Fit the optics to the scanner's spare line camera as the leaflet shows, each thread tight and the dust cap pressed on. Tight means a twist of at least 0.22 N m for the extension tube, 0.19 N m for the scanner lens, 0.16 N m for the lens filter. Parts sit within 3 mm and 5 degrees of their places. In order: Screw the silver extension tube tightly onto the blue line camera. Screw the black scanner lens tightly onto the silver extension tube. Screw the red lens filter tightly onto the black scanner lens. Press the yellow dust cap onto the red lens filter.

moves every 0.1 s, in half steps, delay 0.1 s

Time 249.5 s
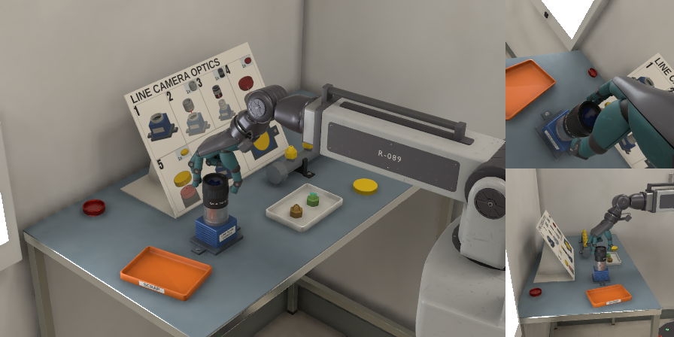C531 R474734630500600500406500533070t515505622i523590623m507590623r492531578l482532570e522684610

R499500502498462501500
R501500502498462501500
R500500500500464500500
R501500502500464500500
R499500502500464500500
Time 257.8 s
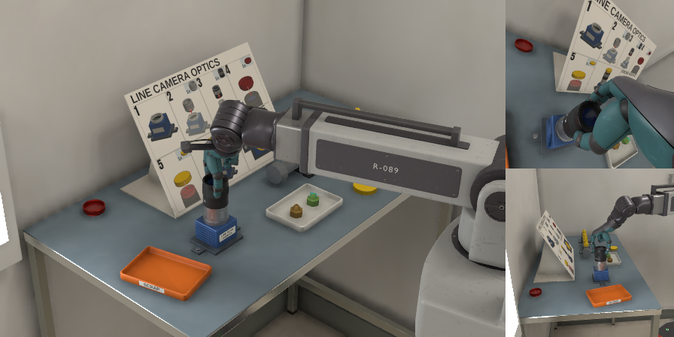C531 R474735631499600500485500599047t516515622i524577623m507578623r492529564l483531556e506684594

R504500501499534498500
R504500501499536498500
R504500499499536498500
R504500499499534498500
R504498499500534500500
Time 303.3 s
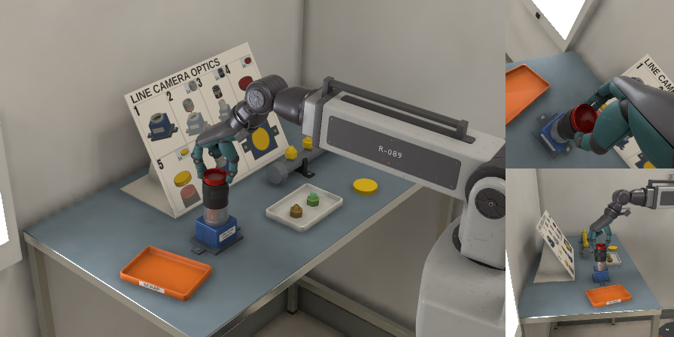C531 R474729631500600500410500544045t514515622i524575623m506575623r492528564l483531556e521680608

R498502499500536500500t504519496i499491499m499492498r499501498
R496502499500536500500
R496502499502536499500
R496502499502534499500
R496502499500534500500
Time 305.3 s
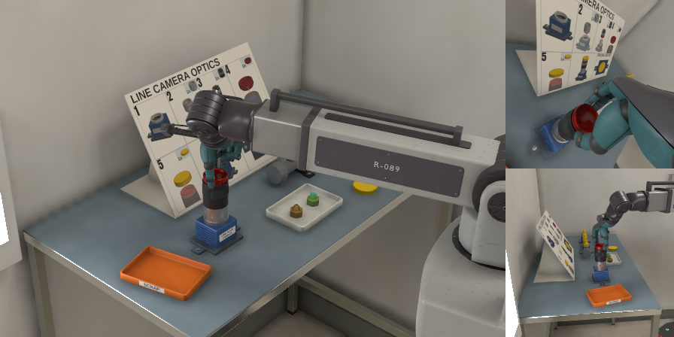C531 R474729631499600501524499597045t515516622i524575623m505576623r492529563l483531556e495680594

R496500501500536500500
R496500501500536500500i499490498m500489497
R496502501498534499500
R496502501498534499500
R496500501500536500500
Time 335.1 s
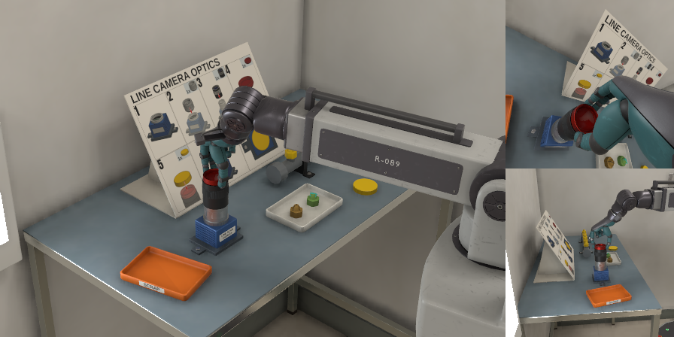C531 R474729631500600500461500592045t514515622i524575623m506574623r492529563l483532556e512680597

R498500501500534500500
R496500501500534500500
R496500501499534498500
R496500499499534498500
R496500499500534500500
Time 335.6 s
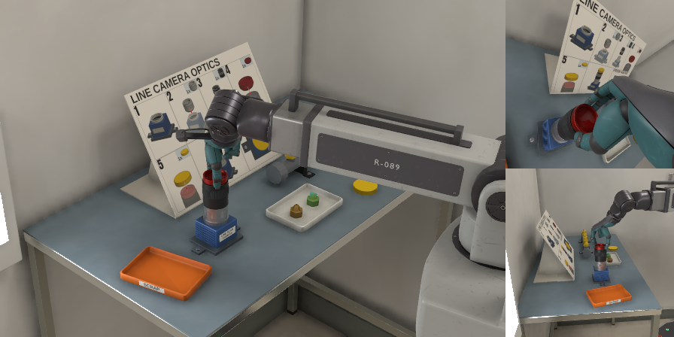C531 R474729631500600500492500600045t515515622i524575623m506575623r492529563l483532556e504680594

R496502501500534500500
R496500501500534500500
R496500501498534499500
R494502502498534499500
R494502500500534500500
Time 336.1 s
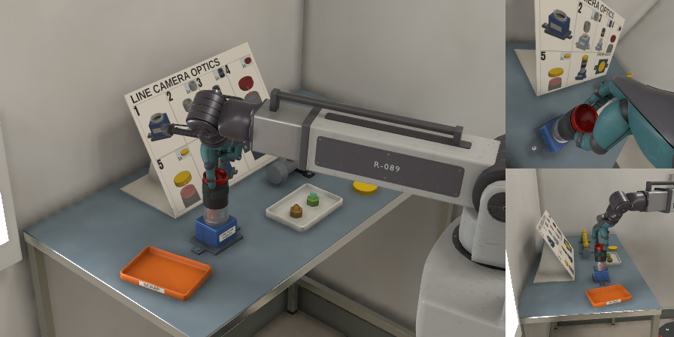C531 R475729631500600500525500597045t514515622i524575623m506575623r492529563l483532556e496680594

R496502499500534500500
R496502501499534498500t505520496i499488498m500489497
R494502502499534498500
R494500502498534501500
R496500501498534501500
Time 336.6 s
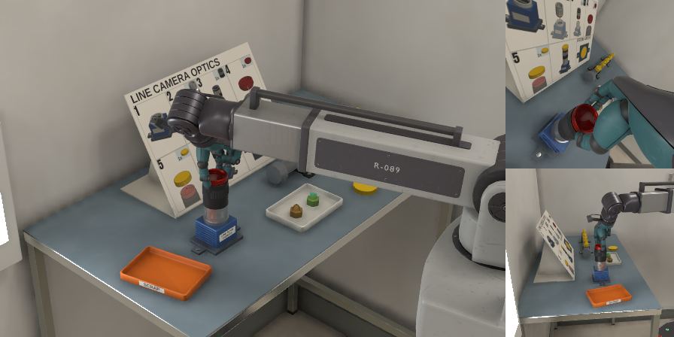C531 R474729631500600501554499584045t514516622i524576623m506576623r492529563l483532556e487680596

R494502502499534498500
R494500502499534498500
R495500503498534501500
R495500503498532501500
R494500502500528500500
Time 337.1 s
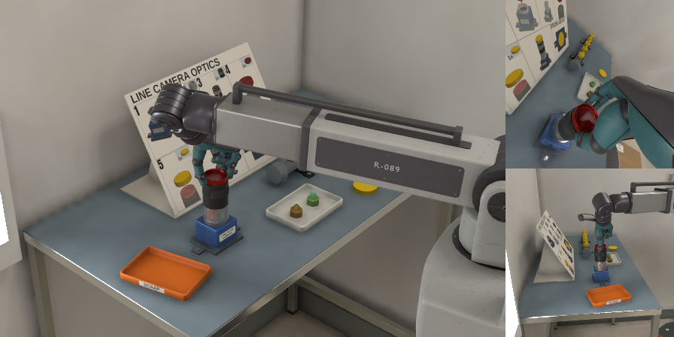C531 R474729631500600500578500562045t514516622i524576623m506576623r492529563l483532556e479680601

R496500501500522500500
R497500503498518501500
R495500503498514501500
R495500503499508498500
Rt506519496i498487498m500488496
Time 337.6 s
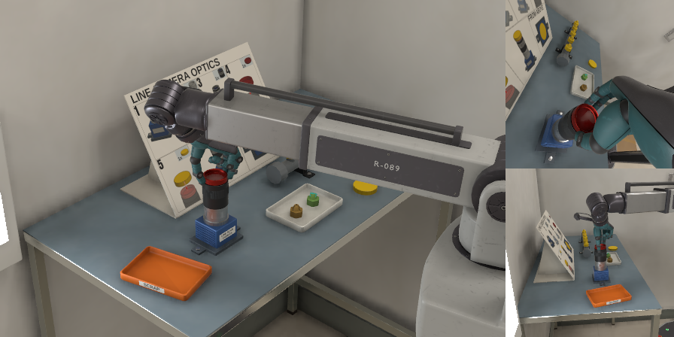C531 R474729631500600500588500547045t514516622i524576623m506576623r492529563l483532556e475680605

hold
hold
Rt503510499i500493500m500494499
Rt499500500i501500500m500500501r500500499
Rm500501500r500500499
Rt500499500i500501500r499500500
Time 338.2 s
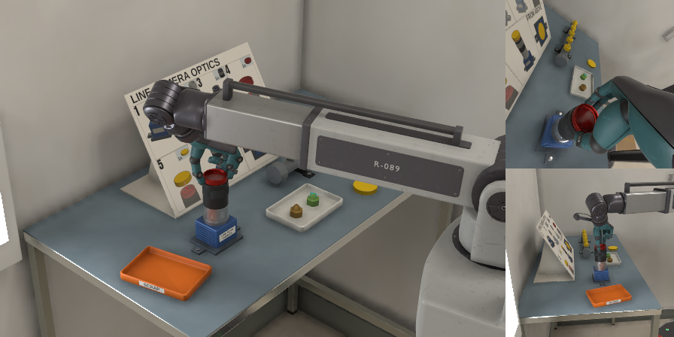C531 R474729631500600501588499547047t514515622i523577623m506577623r492529563l483532556e474680605

Rt501499500m500500499r499500500
Rt501498500i500501500m500501500r500500501l500500501
Rt500495500i500504500m500505500r500500501l500500502
Rt500493500i500509500m501509500r500501505l500499505
Rt501495500r500501506l500499507
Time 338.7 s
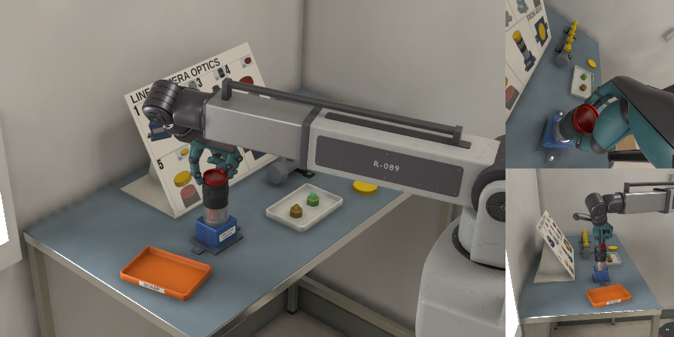C531 R474729631500600501588499547052t514513622i524580623m505580623r492529565l482531557e474680605

Ri500504500m501504500l500500506
Rr499500506l501500506
Rr499500505l500502507
R501500502500496500500r499500505
R500500500500490500500r500501503
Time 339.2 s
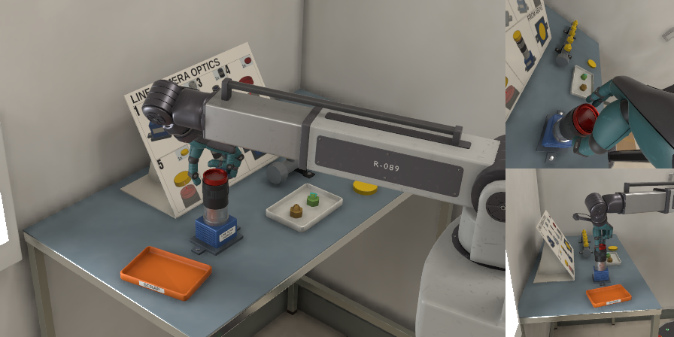C531 R474729631500600500588499547065t515508622i524587623m507587623r492530574l482531566e474680605

R500500500500486500500r500501502l500501502
R501500502498482501500r500501501l500500502
R499502502498476501500
R499502502501468502500
R501500502501464502500
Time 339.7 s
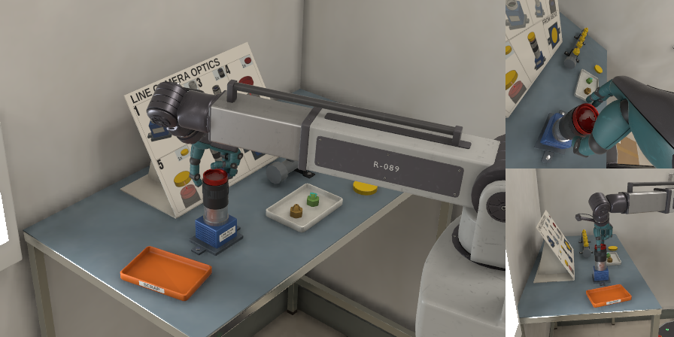C531 R474729631500600500580500560065t515508622i524587623m507587623r491531578l482532570e477680602

R501498502500464500500
R501500502500464500500
R501500502500464500500
R501500502500464500500
R501500502501464502500
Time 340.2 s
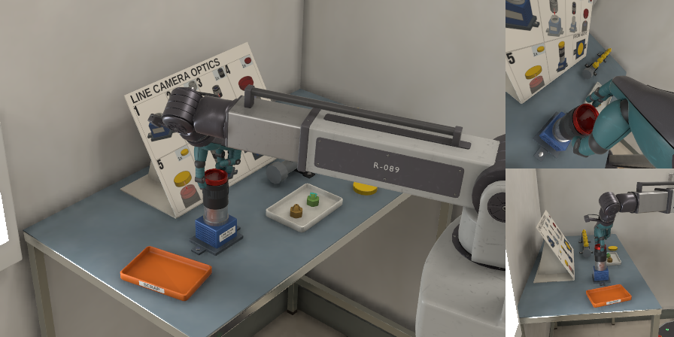C531 R474729631500600499554500584065t515508622i524587623m507587623r491531578l482532570e485680597

R501500502501464502500
R501500502502464499500
R499500502500464500500
R499500502501466502500
R501500502501466502500
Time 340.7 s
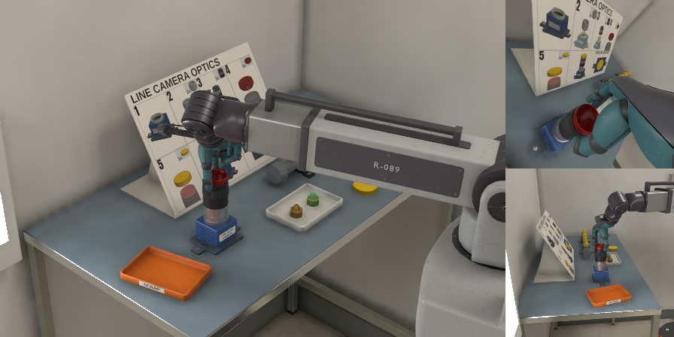C531 R474729631501600500522500598065t515508622i524587623m507587623r491531578l482532570e494680594

R500500500500464500500
R500500500500464500500
R501500502500464500500
R499500502499464502500
R501500502499464502500
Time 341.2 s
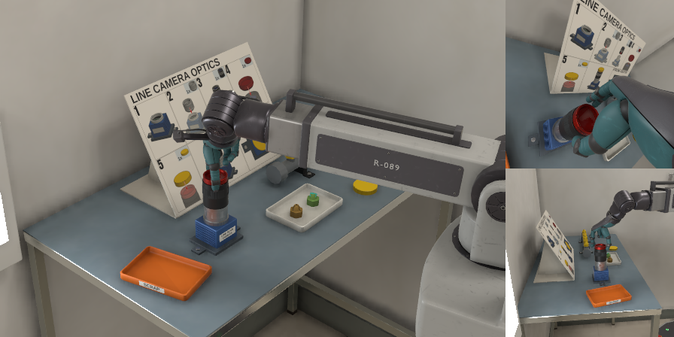C531 R474729631501600500487500599065t515508622i524587623m507587623r491531578l482532570e504680594

R501500502500464500500
R499500502500464500500
R499500502500464500500
R501500502501464502500
R501500504501464502500
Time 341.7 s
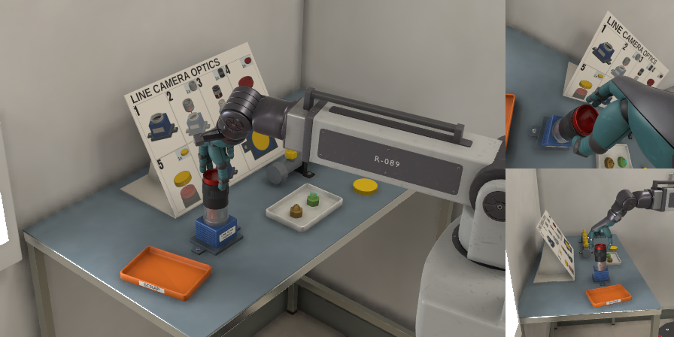C531 R474729631501600500453500588065t515508622i524587623m507587623r491531578l482532570e512680597

R501500502498464501500
R501500502498466501500
R499500502500464500500
R499500502500464500500
R499500502498464501500
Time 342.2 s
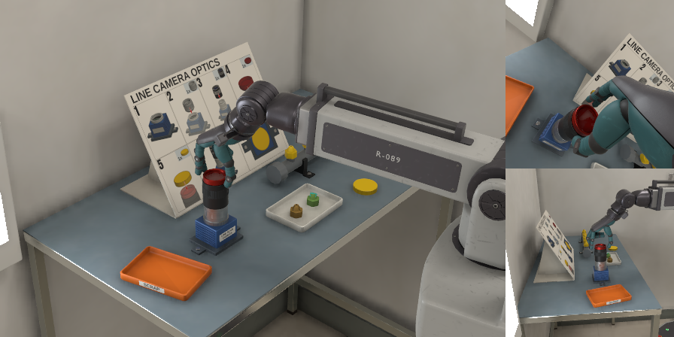C531 R474729631500600500426500567065t515508622i524587623m507587623r491531578l482532570e518680602

R501500502498464501500
R501500502500464500500
R499500502500464500500
R499500502498464501500
R501500502498464501500
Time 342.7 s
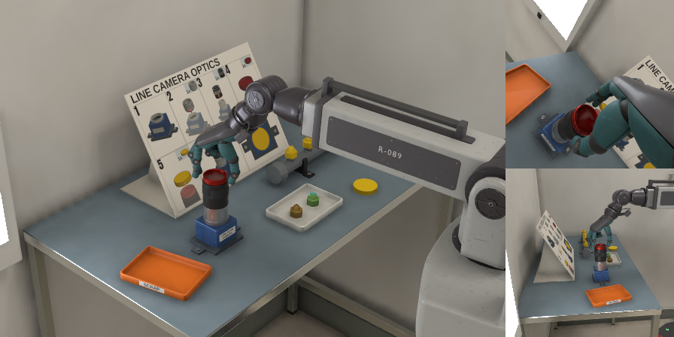C531 R474729631500600500407500537065t515508622i524587623m507587623r491531578l482532570e521680609

R501502502500464500500
R501502502500464500500
R499502502498464501500
R499502502498464501500
R499500502500464500500
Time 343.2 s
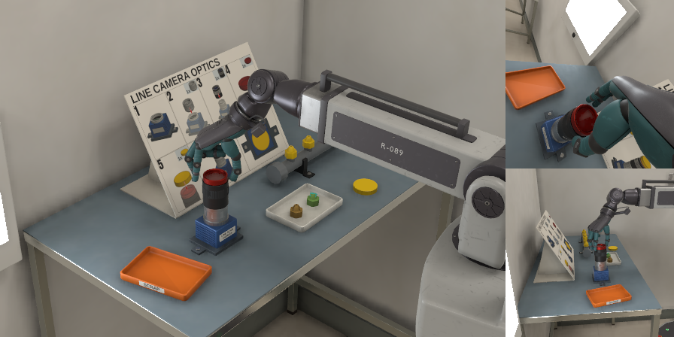C531 R474729631500600500400500503065t515508622i524587623m507587623r491531578l482532570e521680618

R498500501500464500500
R500500500499464498500
R501502502499464498500
R499500502498466501500
R499500502498466501500
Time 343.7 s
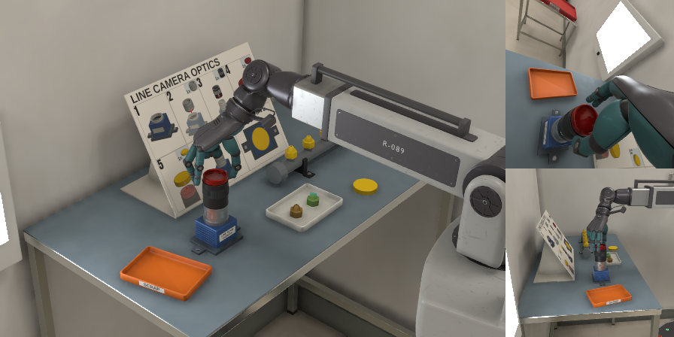C531 R474729630500600501405500468065t515508622i524587623m507587623r491531578l482532570e518680626

R501500502500464500500
R501500502499466498500
R499500502498474499500
R499500502498480501500
R500500500500484500500
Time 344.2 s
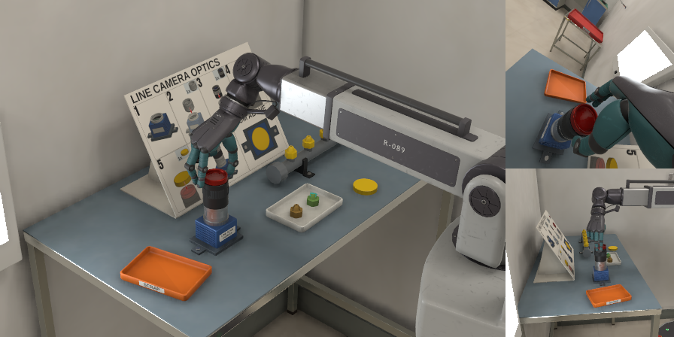C531 R474729631500600500420500440065t515508622i524587623m507587623r491531578l482532570e512680634

R500500500499488498500
hold
R499502502
hold
Rt500504500m500497500
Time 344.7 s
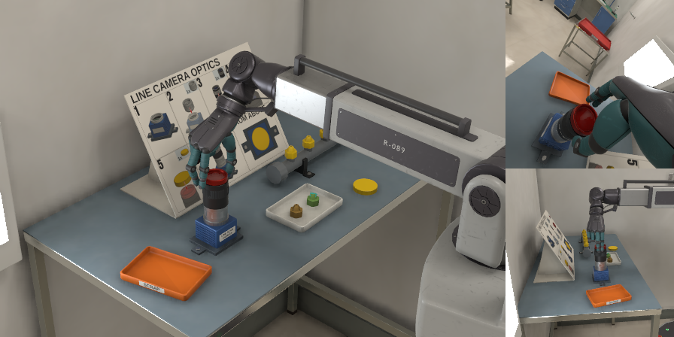C531 R474729630500600500426500433065t515508622i524587623m507587623r491531578l482532570e510680635

Rt500505500i500499500m500495500
Rm500495500
Rt500503500i500498500m500495500
Ri500497500m500495500
Rm500495500
